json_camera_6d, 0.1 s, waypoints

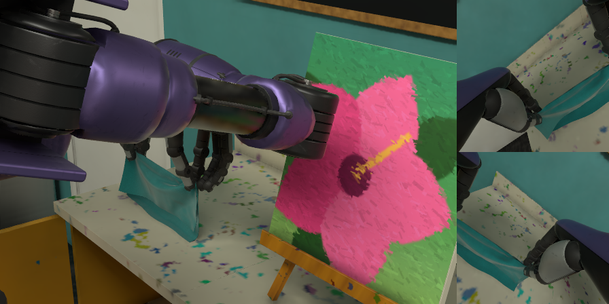R -79 62 1756, 2 94 34, 81 -21 55, 0, tips 26 69 218, 38 91 221, 7 89 219, -22 88 213, -48 92 191. L -243 -3 1970, 0 94 35, -81 21 -55, 0, tips 26 -68 218, 37 -91 221, 7 -87 219, -22 -88 213, -48 -91 191. Camera 824, -2 -93 -36
{"right": {"position": [-0.079, 0.062, 1.756], "rotation": [-0.592, -0.268, 0.760, 0.806, -0.214, 0.552], "gripper": 0.000, "thumb": [0.026, 0.069, 0.218], "index": [0.038, 0.091, 0.221], "middle": [0.007, 0.089, 0.219], "ring": [-0.022, 0.088, 0.213], "little": [-0.048, 0.092, 0.191]}, "left": {"position": [-0.243, -0.003, 1.970], "rotation": [0.589, 0.281, -0.758, -0.808, 0.208, -0.551], "gripper": 0.000, "thumb": [0.026, -0.068, 0.218], "index": [0.037, -0.091, 0.221], "middle": [0.007, -0.087, 0.219], "ring": [-0.022, -0.088, 0.213], "little": [-0.048, -0.091, 0.191]}}

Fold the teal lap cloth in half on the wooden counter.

{"right": {"position": [-0.078, 0.063, 1.757], "rotation": [-0.592, -0.277, 0.757, 0.806, -0.223, 0.548], "gripper": 0.000, "thumb": [0.027, 0.085, 0.213], "index": [0.036, 0.079, 0.217], "middle": [0.008, 0.086, 0.217], "ring": [-0.022, 0.089, 0.213], "little": [-0.048, 0.092, 0.191]}, "left": {"position": [-0.239, -0.003, 1.972], "rotation": [0.585, 0.279, -0.761, -0.811, 0.225, -0.540], "gripper": 0.000, "thumb": [0.027, -0.085, 0.214], "index": [0.036, -0.080, 0.217], "middle": [0.007, -0.084, 0.217], "ring": [-0.022, -0.088, 0.213], "little": [-0.048, -0.091, 0.191]}}
